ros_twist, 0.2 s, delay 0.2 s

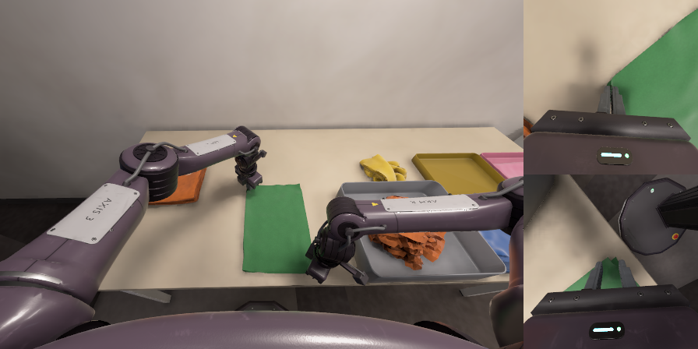R 284 -169 38, 0 0 -100, -82 57 0, 29. L 610 52 20, 10 0 -99, -70 -71 -8, 2. Base. Head 0 50. Camera 133 -1 679, 64 0 -77, 0 -100 0

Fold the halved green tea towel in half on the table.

right_twist: {linear: {x: 0.000, y: 0.000, z: 0.000}, angular: {x: 0.00, y: 0.00, z: 0.00}}
right_gripper: {position: 0.029}
left_twist: {linear: {x: 0.000, y: 0.000, z: 0.000}, angular: {x: 0.00, y: 0.00, z: 0.00}}
left_gripper: {position: 0.001}
cmd_vel: {linear: {x: 0.000, y: 0.000}, angular: {z: 0.00}}
head: {pan: 0.00, tilt: 0.00}
